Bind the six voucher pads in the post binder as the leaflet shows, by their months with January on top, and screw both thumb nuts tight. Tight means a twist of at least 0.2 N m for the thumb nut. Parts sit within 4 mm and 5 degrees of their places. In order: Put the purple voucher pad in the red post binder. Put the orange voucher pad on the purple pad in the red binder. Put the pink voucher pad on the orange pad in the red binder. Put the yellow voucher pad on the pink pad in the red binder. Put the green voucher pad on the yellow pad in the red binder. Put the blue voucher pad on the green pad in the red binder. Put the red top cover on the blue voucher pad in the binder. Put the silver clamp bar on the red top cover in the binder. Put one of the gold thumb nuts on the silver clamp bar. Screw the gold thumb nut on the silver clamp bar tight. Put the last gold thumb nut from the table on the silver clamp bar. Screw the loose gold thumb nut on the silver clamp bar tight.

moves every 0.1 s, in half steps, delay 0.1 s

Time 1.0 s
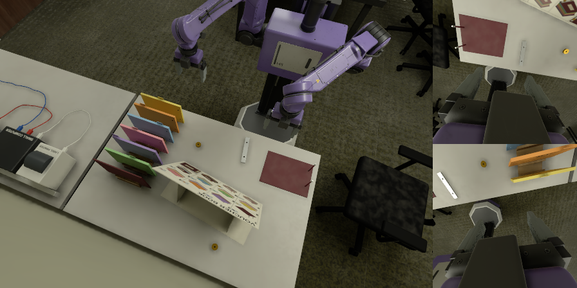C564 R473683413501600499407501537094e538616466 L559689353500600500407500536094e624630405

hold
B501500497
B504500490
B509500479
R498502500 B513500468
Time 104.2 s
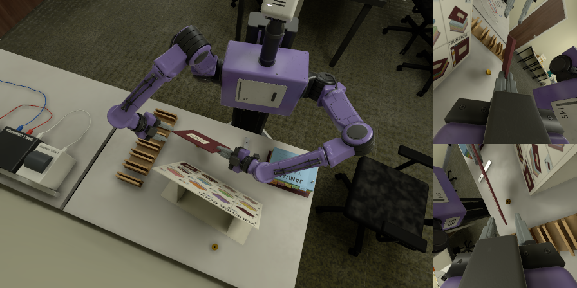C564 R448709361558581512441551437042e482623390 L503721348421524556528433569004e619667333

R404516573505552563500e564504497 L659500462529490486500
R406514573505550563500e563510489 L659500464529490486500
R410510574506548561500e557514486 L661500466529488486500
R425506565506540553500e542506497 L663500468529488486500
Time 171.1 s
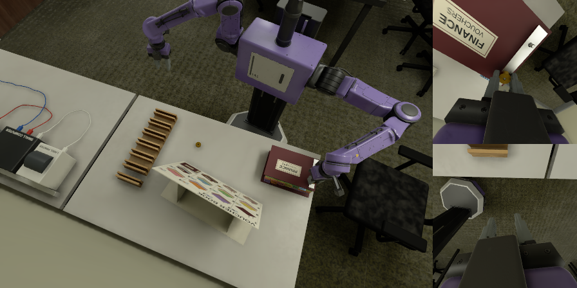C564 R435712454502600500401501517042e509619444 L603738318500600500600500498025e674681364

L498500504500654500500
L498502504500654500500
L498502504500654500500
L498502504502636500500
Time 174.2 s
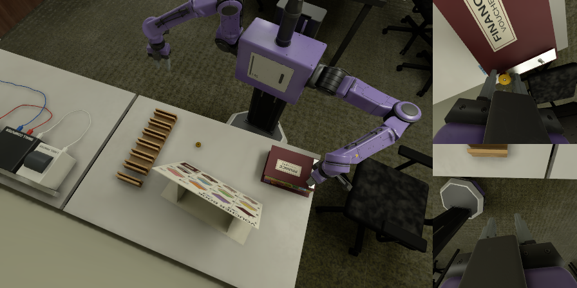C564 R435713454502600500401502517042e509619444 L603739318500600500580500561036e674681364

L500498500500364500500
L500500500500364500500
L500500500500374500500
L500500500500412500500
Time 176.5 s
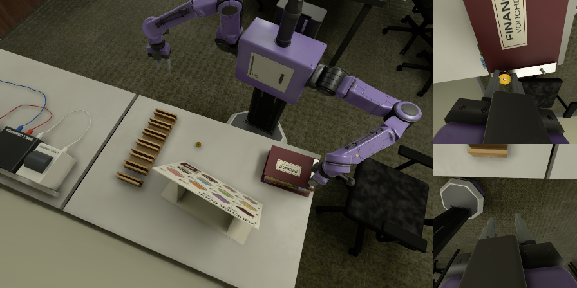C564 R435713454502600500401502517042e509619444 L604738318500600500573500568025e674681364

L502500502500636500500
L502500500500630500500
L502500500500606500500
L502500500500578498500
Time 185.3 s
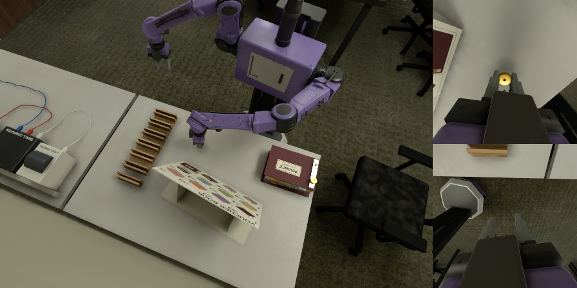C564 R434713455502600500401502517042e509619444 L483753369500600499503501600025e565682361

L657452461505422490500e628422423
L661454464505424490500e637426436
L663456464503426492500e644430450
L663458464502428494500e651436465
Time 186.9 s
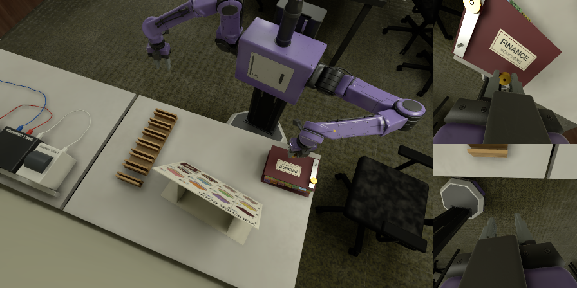C564 R435713454502600500401502517042e509619444 L587730345499600503401500488025e670673361

L597504469496442496500
L578506474496448496500
L558506480498456496500
L543508485498460496500
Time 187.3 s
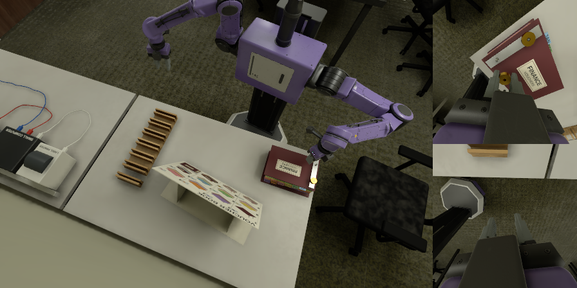C564 R435713454502600500401502517042e509619444 L605730340499600501411500455025e679695372

L529508488498466498500
L519510491498470498500
L510512495498480500500
L504514498498488500500
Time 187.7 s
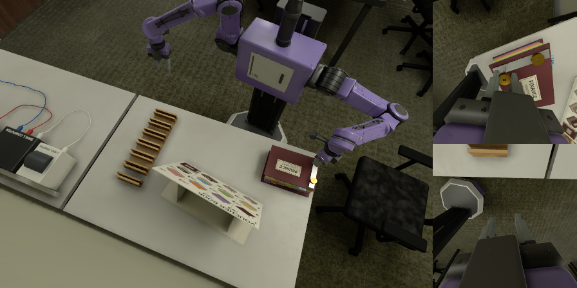C564 R435713454502600500401502517042e509619444 L610732338500600501422500437025e681699376

L502512500
L500506500500498500500
L500502500
L500500500
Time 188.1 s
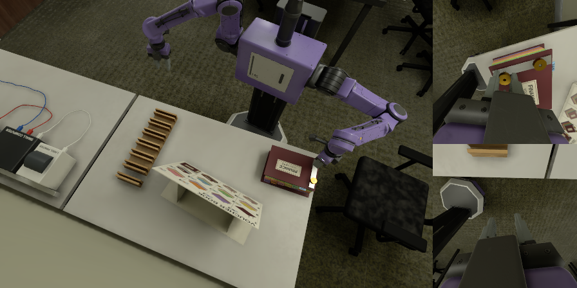C564 R435713454502600500401502517042e509619444 L611734338500600500426500433025e681701378

hold
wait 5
L498502500502500502500
L498506500504522502500
L498510500504564500500
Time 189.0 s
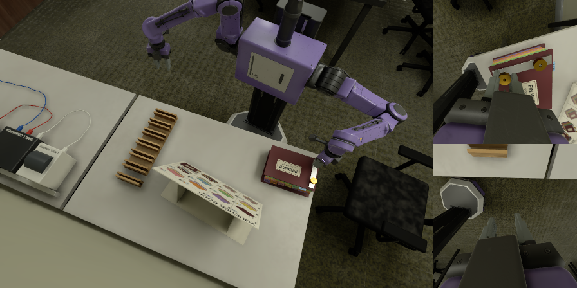C564 R435713454502600500401502517042e509619444 L611734338500600501426500433025e681701378

L500512500502602500500
L500510500500624500500
L500508502500630500500e496506498
L500506502500632500500e498502498
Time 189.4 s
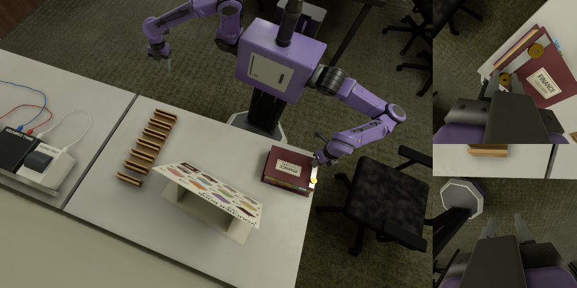C564 R435713454502600500401502517042e509619444 L611736337500600502402500482025e681702377

L500506500500632500500
L500508500500632500500e498498498
L500508500500634500500e498494498
L500506500500634498500
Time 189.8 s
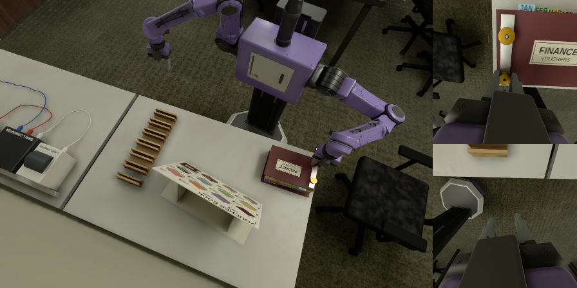C564 R435713454502600500401502517042e509619444 L611737337501600501417500555025e680703377

L500504500500634498500e500494498
L500504500500632500500
L500504500502634500500e500502502
L500502500502638500500
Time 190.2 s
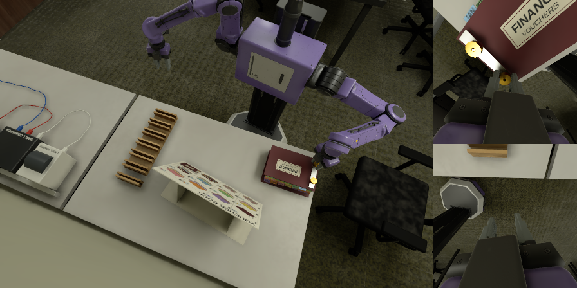C564 R435713454502600500401502517042e509619444 L611738337502600500478500598025e680702377

L500502500500642500500e500504504
L500502500502644500500
L500502500502644500500e502506504
L500502500502644500500e502506504
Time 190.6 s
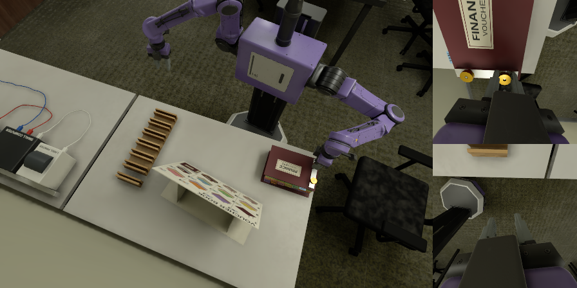C564 R435713455502600500401502517042e509619444 L611738337502600498556500583025e680703378

L500502500500644500500
L500502500500644500500e501510508
L500502500500644498500
L500502500500644498500e500506504
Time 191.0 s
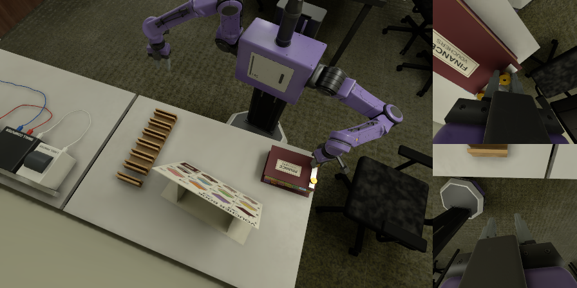C564 R435713454502600500401502517042e509620444 L610738337500600498599500515025e681705379

L500502500500644498500e502500504
L500502500502644500500
L500502500502644500500e502496502
L500502500502644498500
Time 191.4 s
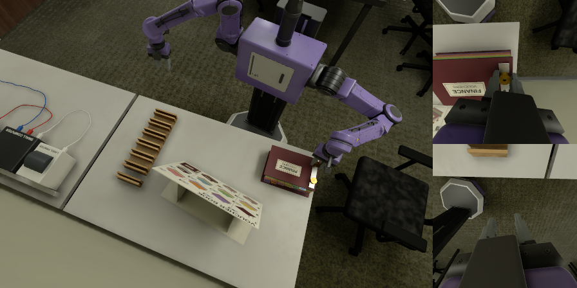C564 R435713454502600500401502517042e509619444 L610738337499600499578500437025e681706379

L500502500500642500500
L500502500500644500500
L500502500500618500500
L500502500500576500500
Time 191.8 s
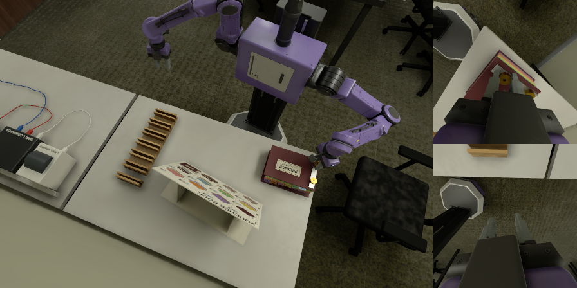C564 R435713454502600500401502517042e509619444 L611738338499600500507500400025e680708380

hold
hold
hold
hold
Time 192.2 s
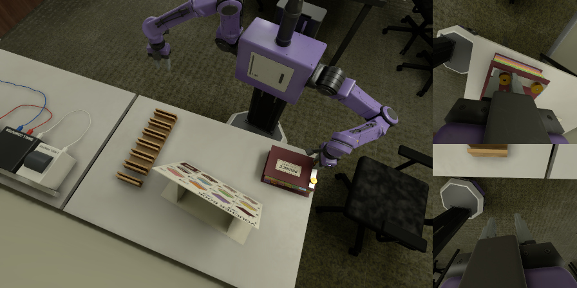C564 R435713454502600500401502517042e509619444 L611738338499600500483500401025e679710379

L500500500
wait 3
L500500500500500500514
L500500500500500500511
hold
hold
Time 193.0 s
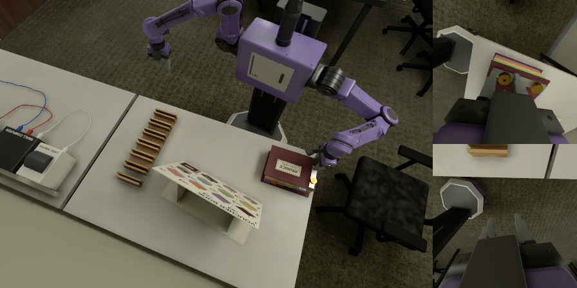C564 R435713454502600500401502517042e509619444 L611738338499600500483500401036e679710379

L500500500500496500500
L500500500500460500500
L500502500502412500500
L500502500502372500500
L498500500502354498500e512464497
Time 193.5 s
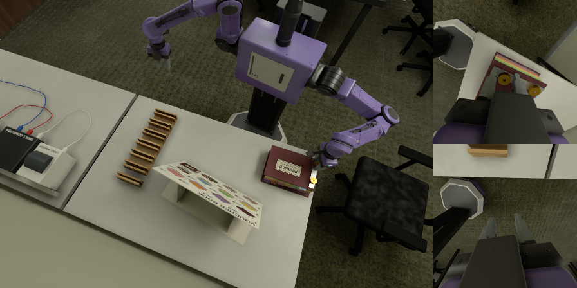C564 R435713454502600500401502517042e509619444 L611738338498600500502500400036e680708379

L498500500502348498500
L500498500502346498500
L500500502502346500500
L500498502502346500500
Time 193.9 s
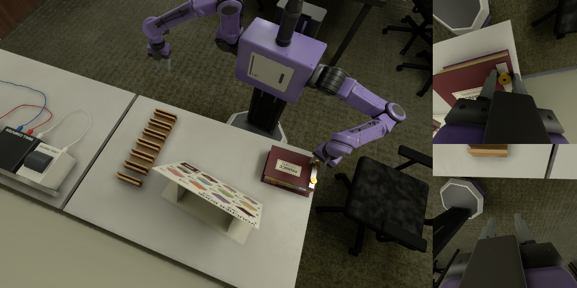C564 R435713454502600500401502517042e509619444 L610739337499600501577501436036e681702379

L500498502502348500500
L500498500502348498500
L500500500502346498500
L500500500500346498500
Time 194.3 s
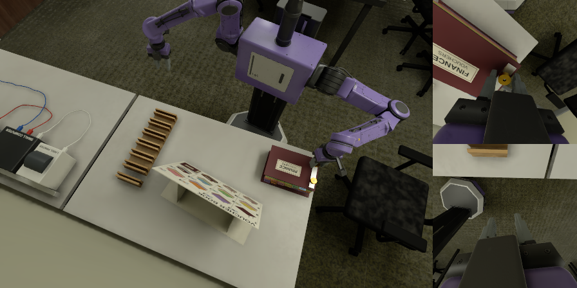C564 R435713454502600500401502517042e509619444 L610738337498600500598501519036e683698379

L500500500500346498500
L500500500500346498500e500496498
L500500500500346500500
L500498500500346500500
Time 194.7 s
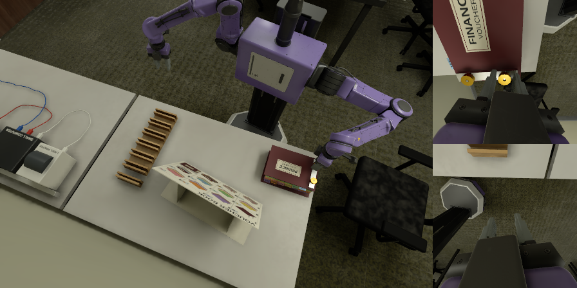C564 R435713454502600500401502517042e509619444 L611738337499600500547500588036e683695379

L500498500500346500500
L500498500502346500500
L500500500502346500500
L500500500500346500500
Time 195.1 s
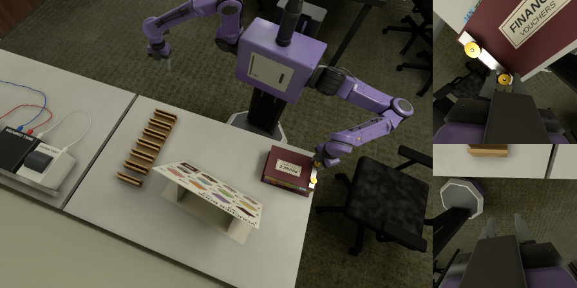C564 R435713454502600500401502517042e509619444 L611738337500600499461501592036e683694379

L500500500500348500500
L500498500500348500500
L500498500500346500500
L498498500500346500500
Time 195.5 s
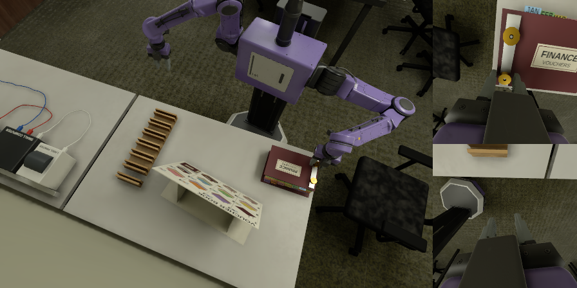C564 R435713454502600500401502517042e509619444 L611738337500600500404500529036e683692379

L498500500500346500500
L500500502500350500500
L500500500500386500500
L500500500500434500500
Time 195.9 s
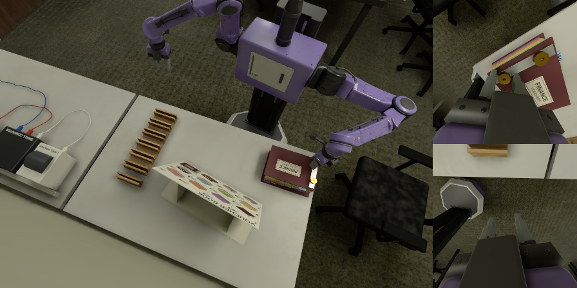C564 R435713454502600500401502517042e509619444 L611738338501600500417501444036e683691378

L500500500
hold
hold
hold
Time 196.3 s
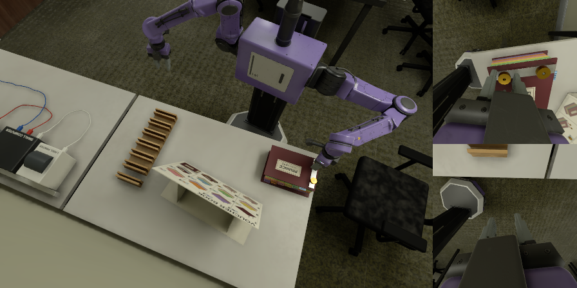C564 R435713454502600500401502517042e509619444 L611738338501600500436501423036e683690378

hold
L500498502500500500500
L500496502500498500464
hold
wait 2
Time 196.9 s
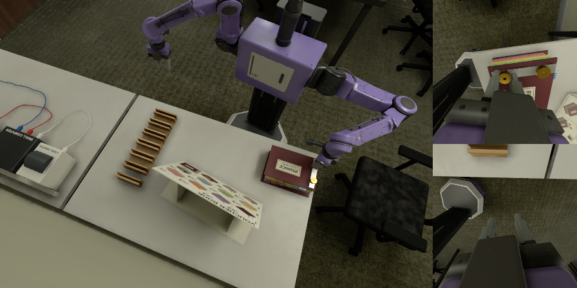C564 R435713454502600500401502517042e509619444 L611738338501600500437501422025e683690378

L500498500500508500500
L500498500500548500500
L500500500500594500500
L500500500500630500500
L500500500500644500500
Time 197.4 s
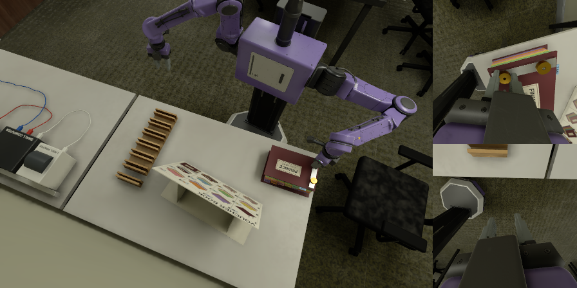C564 R435713454502600500401502517042e509619444 L611738338501600500422501438025e683691378

L500500500500648500500
L500500500500650500500
L500500500500650500500
L498498500500650500500
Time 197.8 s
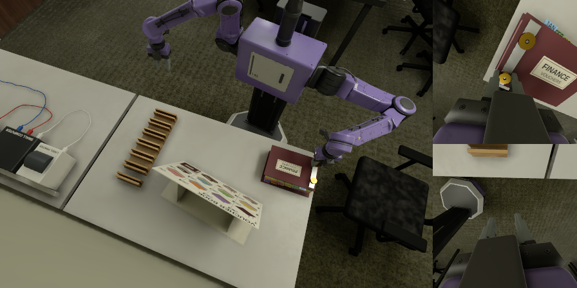C564 R435713454502600500401502517042e509619444 L611738338501600500401501517025e683692379

L498498500500650500500
L498498500500650500500
L498498500500650500500
L498500500500650500500e498514500
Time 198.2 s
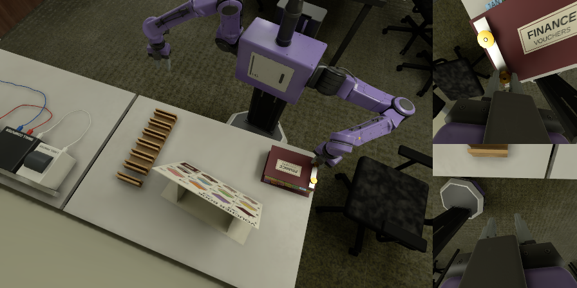C564 R435712454502600500401502517042e509619444 L611738337500600499449501586025e683693379

L498500500500650500500
L498500502500650498500
L498500502500648498500
L498500502500648500500
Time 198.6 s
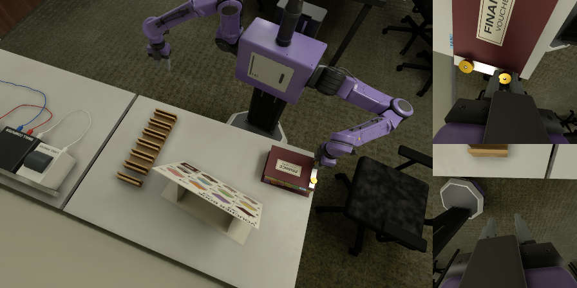C564 R435713454502600500401502517042e509619444 L611738337500600499532501595025e683695379

L498500502502650500500
L498500502502650500500e498518500
L498500502502650500500
L498500504502650500500
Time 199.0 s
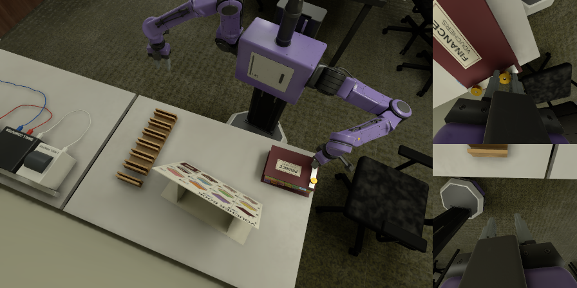C564 R435713454502600500401502517042e509619444 L611738337500600499593500538025e682697379

L498500504500650500500
L500500504500650500500
L500500504500650498500e494524500
L500500502500650498500
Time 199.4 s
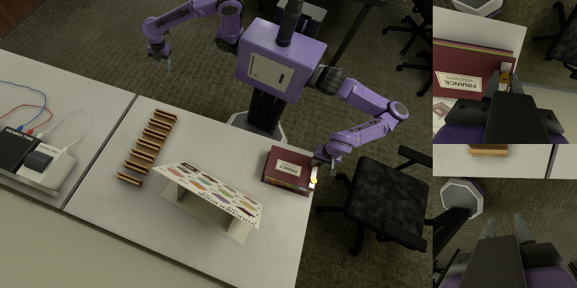C564 R435713454502600500401502517042e509619444 L610738337500600500589500455025e682700379

L500500502500650498500
L500500502500640500500
L500500502500600500500
L502500502500556500500
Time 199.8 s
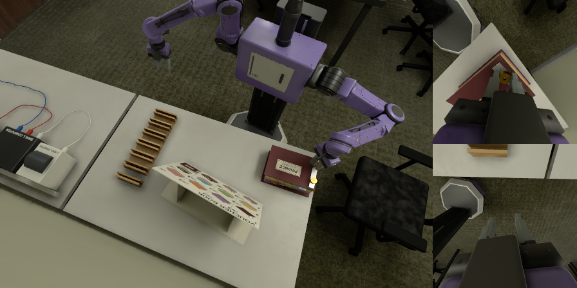C564 R435713454502600500401502517042e509619444 L610738338500600500524500403025e681704378

hold
hold
hold
hold
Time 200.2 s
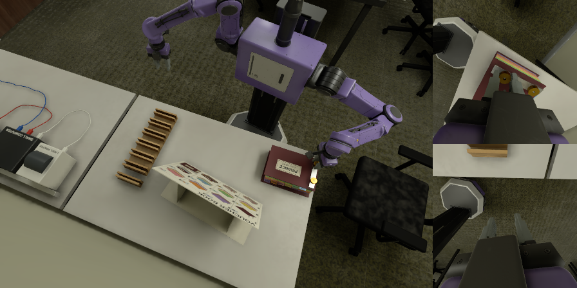C564 R435713454502600500401502517042e509619444 L610738338500600500500500400025e680705379

L500500500500500500500
hold
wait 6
L500500500500500500515
L500500500500500500511
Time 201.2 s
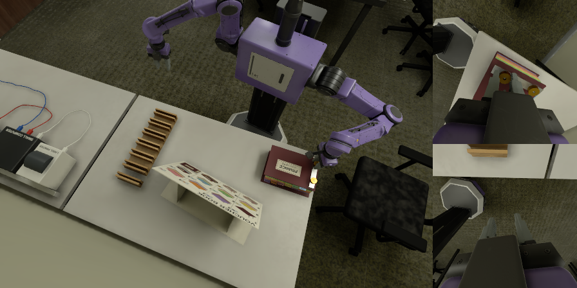C564 R435713454502600500401502517042e509619444 L610738338500600500499500400025e680705378

hold
hold
L500500500500488500500
L500500500500444500500
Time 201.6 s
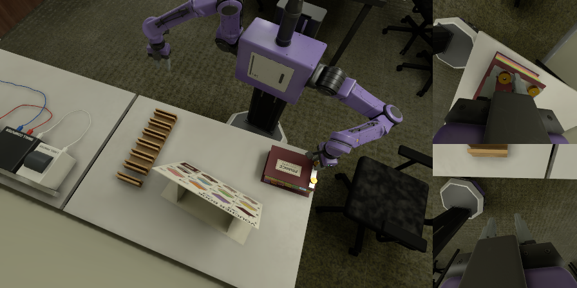C564 R435713454502600500401502517042e509619444 L610738338500600500499500400036e680705378

L502500500500398500500
L502500500500364500500
L500498502500354500500
L500498502500350500500
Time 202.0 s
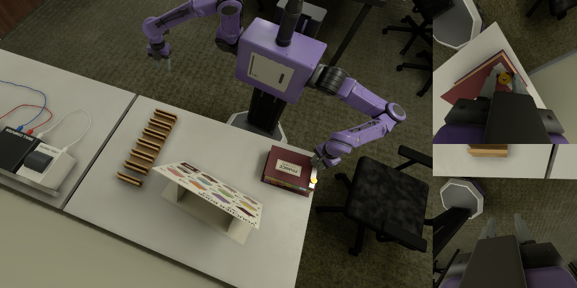C564 R435713454502600500401502517042e509619444 L610738338500600500553500415036e681702379

L500498500500350500500
L500500500500348500500e504484500
L500500500500348500500
L500500500500348500500
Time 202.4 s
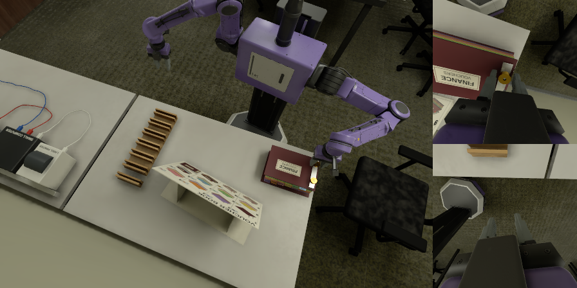C564 R435713454502600500401502517042e509619444 L610738337500600500599500485036e682698378

L500500500500350500500
L500500500500350500500
L498500500500348500500
L500500500500348500500
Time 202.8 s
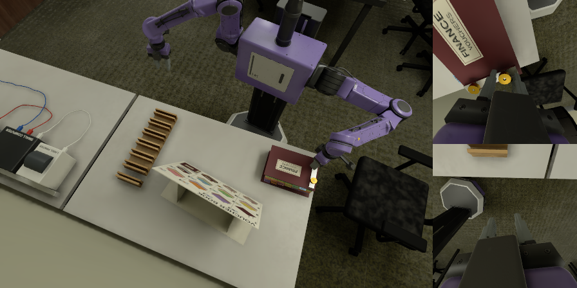C564 R435713454502600500401502517042e509619444 L611738337500600500575500566036e683696379

L500500500500348500500
L500500500500350500500
L500500500500350500500
L500500500500348500500
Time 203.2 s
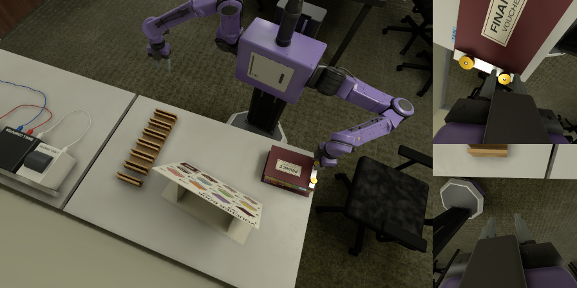C564 R435713454502600500401502517042e509619444 L611738337500600499497501600036e683694379

L500500500500348500500
L500500502500348500500
L500498500500350500500
L500500500500350500500
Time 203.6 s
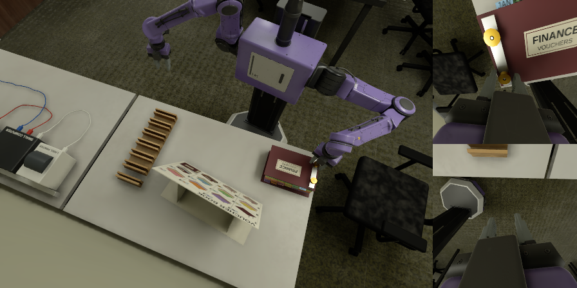C564 R435713454502600500401502517042e509619444 L611738337500600499422501562036e683692379

L500500500500348500500
L500500500500348500500
L500500500500360500500
L500500500500402500500
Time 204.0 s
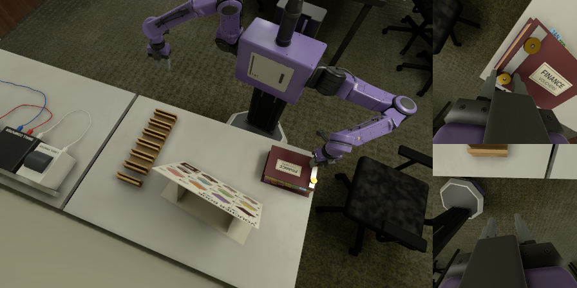C564 R435713454502600500401502517042e509619444 L611738338501600500402501480036e683691378

L500500500500448500500
hold
hold
hold
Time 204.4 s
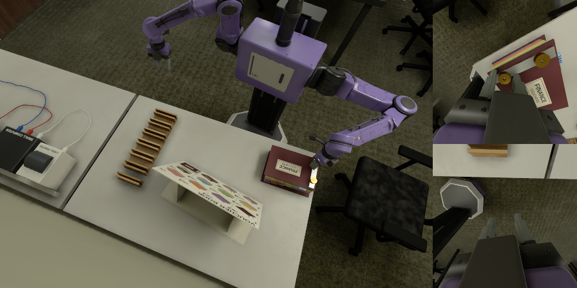C564 R435713454502600500401502517042e509619444 L611738338501600500414501449036e683690378

hold
hold
L500500500500500500464
hold
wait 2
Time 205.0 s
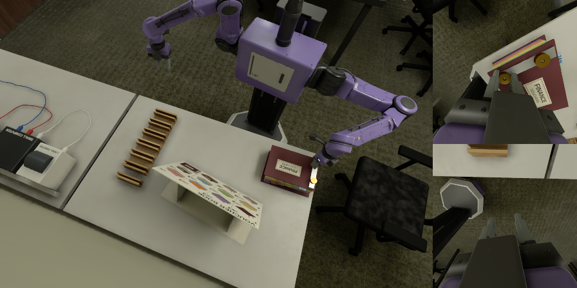C564 R435713454502600500401502517042e509619444 L611738338501600500414501450025e683690378

L500500500500512500500
L500500500500554500500
L500500500500600500500
L500500500500634500500e500514502
L500500502500646500500
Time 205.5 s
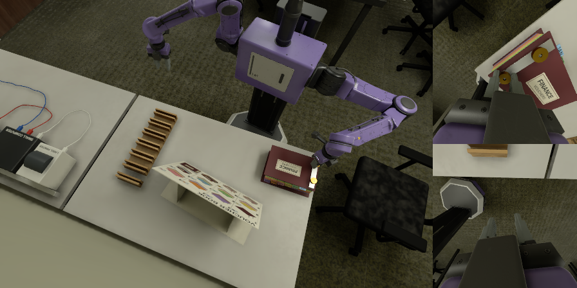C564 R435713454502600500401502517042e509619444 L611738338501600500404501472025e683690378

L498500502500650500500
L498500502500652500500
L498500502500652500500
L498500502500652500500
